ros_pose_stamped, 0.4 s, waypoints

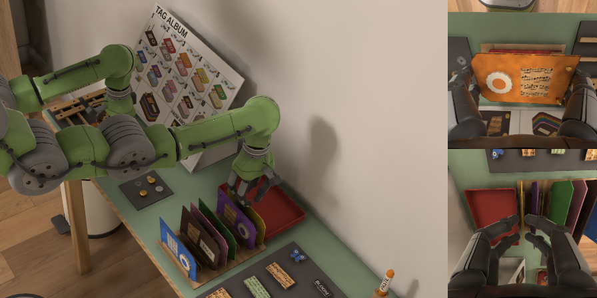R 641 -232 124, 0 0 -100, -100 -7 0, 8, tips 19 -12 146, 18 12 147, -18 12 146, -18 -12 146. L 490 160 48, -3 -2 -100, -6 100 -2, 126, tips 18 82 141, 18 -83 141, -18 -82 142, -18 82 141. Base. Camera -11 -1001 1239, 43 58 -70, 84 -53 8
right_pose: {position: {x: 0.6409, y: -0.2319, z: 0.1238}, orientation: {x: 0.731, y: -0.682, z: -0.001, w: 0.001}}
right_gripper: {position: 0.0078}
right_thumb: {thumb_x: 0.0185, thumb_y: -0.0122, thumb_z: 0.1463}
right_index: {index_x: 0.0184, index_y: 0.0116, index_z: 0.1468}
right_middle: {middle_x: -0.0184, middle_y: 0.0115, middle_z: 0.1463}
right_ring: {ring_x: -0.0184, ring_y: -0.0119, ring_z: 0.1462}
left_pose: {position: {x: 0.4903, y: 0.1599, z: 0.0480}, orientation: {x: 0.028, y: -0.999, z: 0.009, w: 0.018}}
left_gripper: {position: 0.1261}
left_thumb: {thumb_x: 0.0184, thumb_y: 0.0821, thumb_z: 0.1414}
left_index: {index_x: 0.0184, index_y: -0.0832, index_z: 0.1407}
left_middle: {middle_x: -0.0184, middle_y: -0.0825, middle_z: 0.1417}
left_ring: {ring_x: -0.0184, ring_y: 0.0824, ring_z: 0.1412}
base: {forward: 0.0000, left: 0.0000, turn_left: 0.000}

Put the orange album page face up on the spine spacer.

right_pose: {position: {x: 0.6414, y: -0.2325, z: 0.1230}, orientation: {x: 0.731, y: -0.682, z: -0.001, w: 0.001}}
right_thumb: {thumb_x: 0.0185, thumb_y: -0.0114, thumb_z: 0.1463}
right_index: {index_x: 0.0184, index_y: 0.0108, index_z: 0.1467}
right_middle: {middle_x: -0.0184, middle_y: 0.0110, middle_z: 0.1463}
right_ring: {ring_x: -0.0184, ring_y: -0.0104, ring_z: 0.1462}
left_pose: {position: {x: 0.4902, y: 0.1602, z: 0.0360}, orientation: {x: 0.028, y: -0.999, z: 0.010, w: 0.017}}
left_thumb: {thumb_x: 0.0184, thumb_y: 0.0789, thumb_z: 0.1433}
left_index: {index_x: 0.0184, index_y: -0.0789, index_z: 0.1428}
left_middle: {middle_x: -0.0184, middle_y: -0.0744, middle_z: 0.1454}
left_ring: {ring_x: -0.0184, ring_y: 0.0737, ring_z: 0.1448}
base: {forward: -0.0005, left: 0.0004, turn_left: 0.000}
